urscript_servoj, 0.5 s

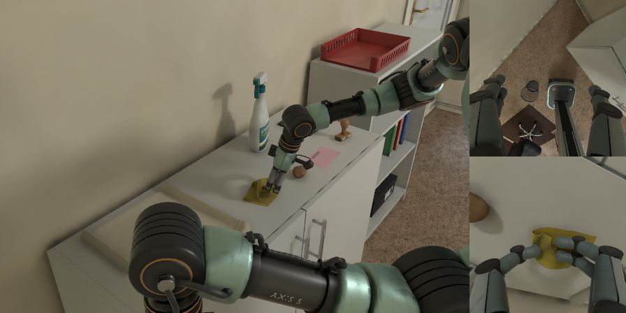R joints -16 50 101 36 -72 -57, 404 -500 24, 21 -17 -96, 38 92 -8, 20, tips 0 -19 129, 12 18 131, -12 18 131. L joints 57 0 58 0 -116 90, 657 237 247, 0 0 -100, 0 -100 0, 126, tips 0 75 145, 12 -74 147, -12 -74 147. Torso joints 871. Camera 624 555 778, -8 -85 -52, -99 10 0
servoj([-0.2706, 0.8753, 1.7695, 0.6289, -1.2522, -0.9910]) # right
rq_move(215) # right
set_thumb([0.000, -0.019, 0.129]) # right
set_index([0.012, 0.018, 0.131]) # right
set_middle([-0.012, 0.018, 0.131]) # right
servoj([1.0028, -0.0006, 1.0137, -0.0022, -2.0169, 1.5691]) # left
rq_move(0) # left
set_thumb([0.000, 0.075, 0.145]) # left
set_index([0.012, -0.074, 0.147]) # left
set_middle([-0.012, -0.074, 0.147]) # left
set_torso([0.871])

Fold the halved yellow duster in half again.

servoj([-0.2583, 0.8196, 1.7263, 0.5877, -1.2336, -1.0280]) # right
set_thumb([0.000, -0.020, 0.129]) # right
servoj([1.0018, -0.0009, 1.0164, -0.0025, -2.0178, 1.5691]) # left
